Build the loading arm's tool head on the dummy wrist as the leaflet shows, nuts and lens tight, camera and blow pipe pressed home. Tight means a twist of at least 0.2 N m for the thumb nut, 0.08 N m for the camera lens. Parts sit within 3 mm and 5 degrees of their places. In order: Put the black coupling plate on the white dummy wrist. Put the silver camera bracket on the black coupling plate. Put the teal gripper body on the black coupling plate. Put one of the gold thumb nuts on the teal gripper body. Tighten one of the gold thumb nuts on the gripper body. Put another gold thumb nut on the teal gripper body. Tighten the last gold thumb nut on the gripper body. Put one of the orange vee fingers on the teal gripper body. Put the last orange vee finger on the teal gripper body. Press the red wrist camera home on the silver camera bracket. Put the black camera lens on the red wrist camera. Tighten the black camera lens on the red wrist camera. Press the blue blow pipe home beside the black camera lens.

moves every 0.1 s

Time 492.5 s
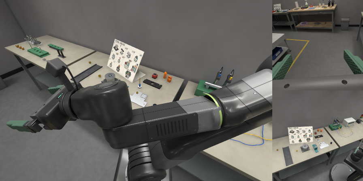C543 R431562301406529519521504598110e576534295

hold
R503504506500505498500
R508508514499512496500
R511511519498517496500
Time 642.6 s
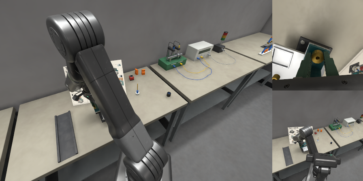C543 R432657377500600500423500564024e464527326

R501499498500555500500
R501499498500556500500
R501499498500555500500
R502499498500555500500
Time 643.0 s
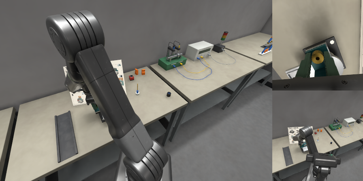C543 R432657377500600500492500600025e464527326

R502499498500552500500
R501499498500533500500
R501499498500513500500
R501499498500503500500
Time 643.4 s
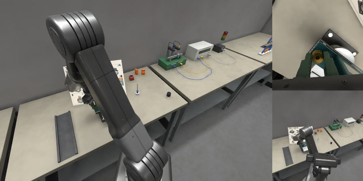C543 R432657377500600500531500595024e463527326

hold
R501499498500502500500
R501499498500511500500
R500499498500519500500
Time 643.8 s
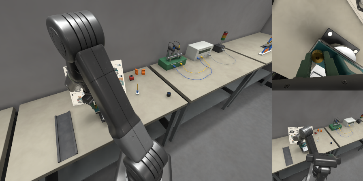C543 R432657377500600500541500591025e463527326

R500499499500515500500
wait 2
R501499498
R501499498500501500510
R501499498500501500509
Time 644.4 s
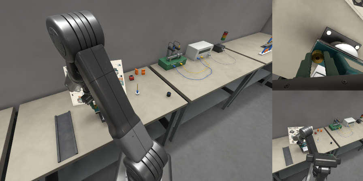C543 R432657377501600500549500587025e463527326

hold
hold
hold
hold
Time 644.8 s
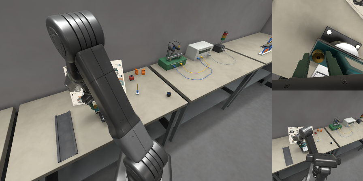C543 R432657377501600500549500587034e463527326

R501497500
R501481500
R501463499501499501500
R500451499502498503500
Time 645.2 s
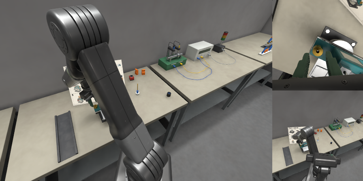C543 R432646377500600501549499587034e467524322

R502449502503498505500
R512459517503502507500
R523474532504506507520
R530488542504508507500
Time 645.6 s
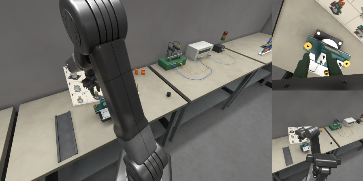C543 R438632386490599507553500585034e479517317

R532496545505509507500
R534499546505509507500
R534499545505509507500
R534499546506509506500
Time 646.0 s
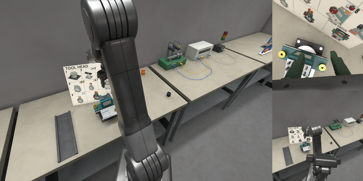C543 R452631406481597515563501577054e484519324

R534499545506509506500
R533498545506509506500
R534498545506509505500
R534499546507509505500
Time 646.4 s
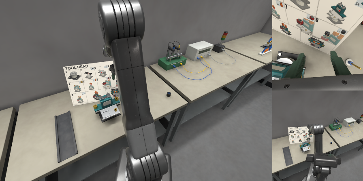C543 R466631426476594526573500568054e489522334

R534499545507510506500
R534498545507510505500
R534498545507509505500
R534498545508509505500
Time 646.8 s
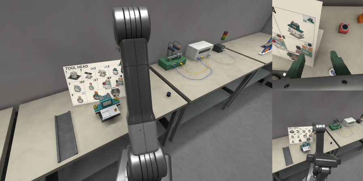C543 R480631446472588538582501557054e495527344

R535499545508509504500
R534502545508509504500
R534507545508509504500
R533513543508509504500
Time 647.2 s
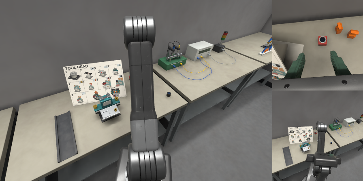C543 R494633466473582551589500546054e501535355

R531519541508509504500
R529526539508509503500
R528531537508509503500
R527533535508509503500
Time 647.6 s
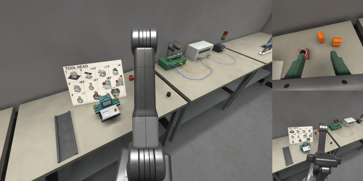C543 R507645483477574563594501534054e506547367

R526533534509508502500
R524532532509507502500
R521530529507507502500
R514525523505505501500
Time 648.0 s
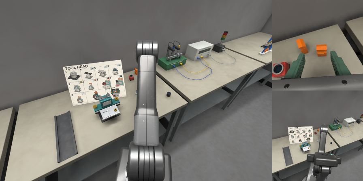C543 R516658496482567572597500524054e510562378

R507520516504503501500
R502511508
hold
hold
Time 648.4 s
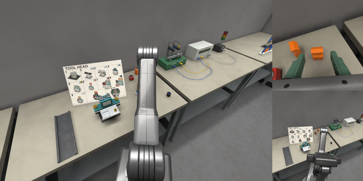C543 R518663500482565574597500523054e511569382

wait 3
R499499499
hold
R499499499
hold
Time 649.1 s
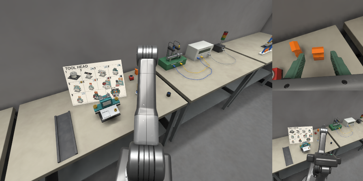C543 R517663500482565574597500523054e511569382

hold
hold
R499511506501500500500
R497522512501501499500
R496527514
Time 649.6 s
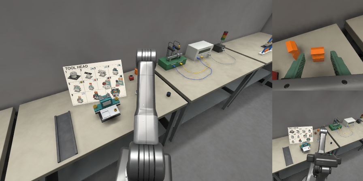C543 R516669503483564575598500522054e510574384

R497521513
R498517510
R498514508
R499509506
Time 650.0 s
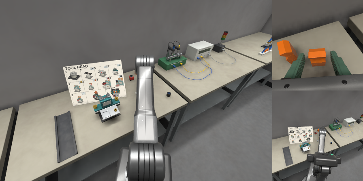C543 R515676508484564575598500522054e509584388

R499505503
R499501501
hold
hold
R500499499500500500460
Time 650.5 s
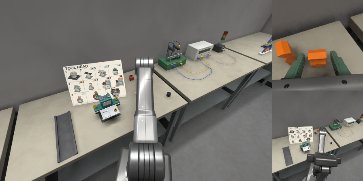C543 R515677509484564575598499522054e509587389

R501499499500500500460
R500499499500500500460
R500499498500500500460
R500499498501500500468
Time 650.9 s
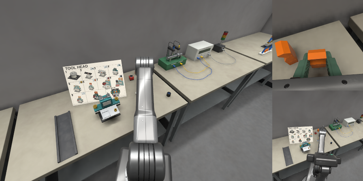C543 R515677509484564575598499522031e509587389

hold
hold
R500495499
R500490499
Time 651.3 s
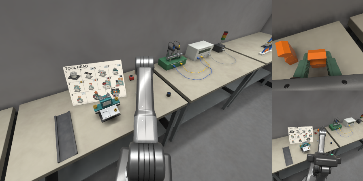C543 R515676509484564575598499522031e509586388

R500482499
R500478499
R500483499
hold
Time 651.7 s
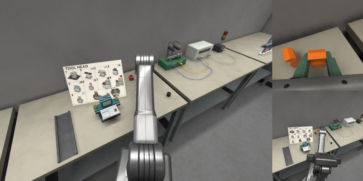C543 R515670509484564575598499522031e509581387

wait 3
R501498499
hold
R501498499
hold
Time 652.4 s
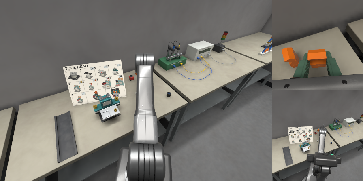C543 R515670509484564575598499522031e509581387

hold
R497482487500494500500
R493466474500487500500
R491457465500483501500
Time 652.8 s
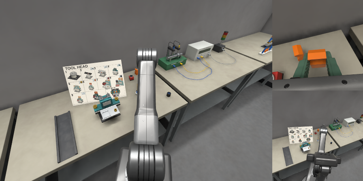C543 R513661502475564573594499533031e511573384

R489460461499482501500
R488460459499481500500
R489460458500481500500
R489460458500481501500
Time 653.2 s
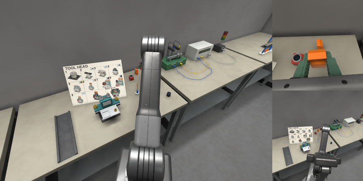C543 R509645485457564564583499556031e515555373

R489460457499481501500
R488461456499480500500
R485463455500480500500
R481468454500481500500
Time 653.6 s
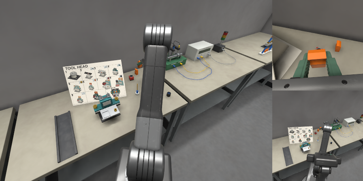C543 R503629467441564550564499577031e517542362

R477474452499481500500
R471482451499480500500
R467489451500480500500
R464495451500481501500
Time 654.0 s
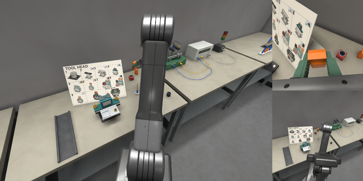C543 R491622447430564532541499591031e515533353

R463497452499481501500
R463499452499481500500
R463500452500481500500
R463499452500481500500
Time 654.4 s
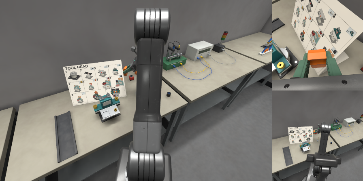C543 R475622428424564512515499599031e510528347

R463499452499480500500
R464499452499480500500
R465500452500481500500
R465499452500481500500
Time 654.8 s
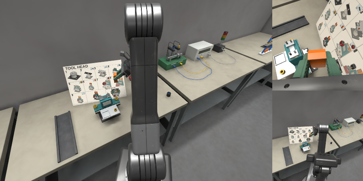C543 R461622408424564491487499599031e503525341

R465499452499481500500
R466500453500481500500
R467501454500482500500
R472503460500484500500
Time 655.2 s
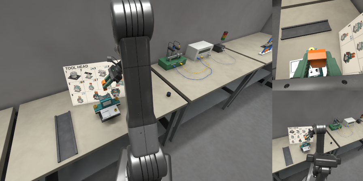C543 R446623389429565471461499592031e496522336

R478507469499487501500
R488512481499492501500
R496514492500496500500
R500508497
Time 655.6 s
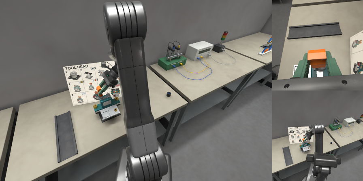C543 R442628382433564463451500587031e491523337

hold
R501499499
hold
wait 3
R501500499
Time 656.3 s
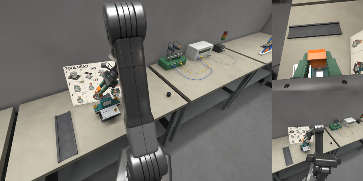C543 R442628382433564463452500587031e491524338

hold
hold
hold
R500500498500501501500
R500502498
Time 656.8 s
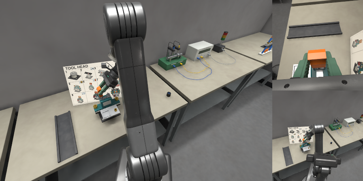C543 R441629382432564463452500588031e491524338

R500502499
R500502499
hold
R501501499
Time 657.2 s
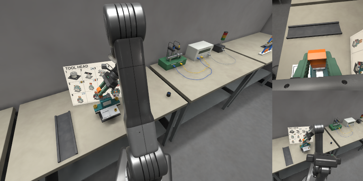C543 R441630382432564463452500588031e491524339

R501502499
R501502499
hold
R501500498
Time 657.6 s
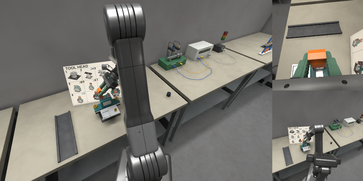C543 R441631382432564464452500588031e491525339

hold
hold
R501501499
R501504499
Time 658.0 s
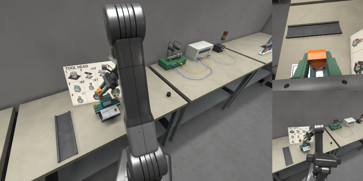C543 R441631382432564464452499588031e491525340

R501505499
R500504498
R500503498
hold
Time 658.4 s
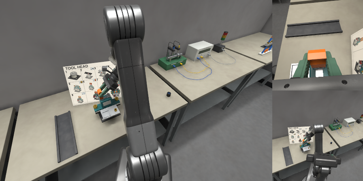C543 R441634382432564464452499588031e490526341

R501500499
hold
hold
R501500498500500500510
R501500498500500500508
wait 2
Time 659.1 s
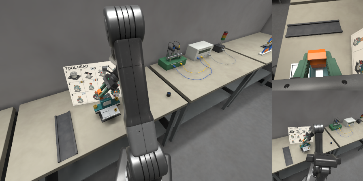C543 R441634382432563463452500588037e490526341

R500500499
hold
hold
hold
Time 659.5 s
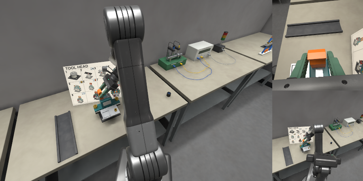C543 R441634382432564463452500588039e490526341

R506491501
R515476506
R524467514500504500500
R530468524499509501500
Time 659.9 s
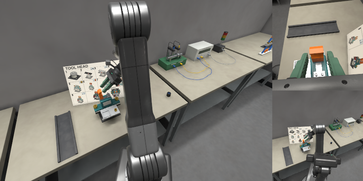C543 R448624387431563466456500590039e494523338

R534475534499513502504
R535485541500516502500
R534493544500517502500
R534497545500516502500
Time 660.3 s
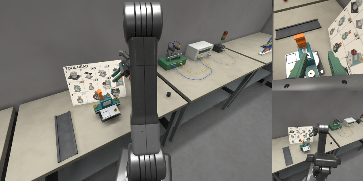C543 R463618405423561482478500597043e502524340

R534499546500516502500
R534499547500516502500
R534499546500517502500
R535499546500517502500
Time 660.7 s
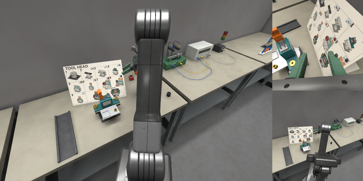C543 R477618425419559501502500600043e510529348

R535499546500517501500
R535500547501516501500
R533503547501517502500
R530508548501517502500
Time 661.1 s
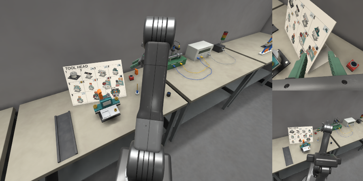C543 R492619446420557521525501597043e517535355

R526515548501517502500
R520523547501517502500
R515531545501517501500
R509537543502517501500
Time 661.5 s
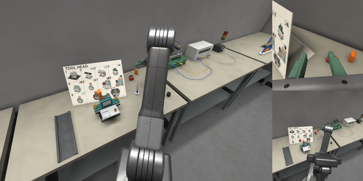C543 R500630466426555540548501588043e521545365

R506540541502517501500
R505541540502517502500
R505541539502516501500
R506541539502517501500
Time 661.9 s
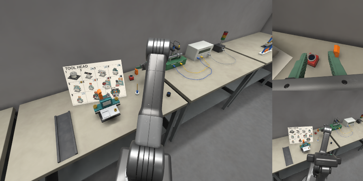C543 R503648484437552557567500574043e522559375

R505539538502517501500
R504538535502515501500
R502532529501512501500
R499526522501509500500
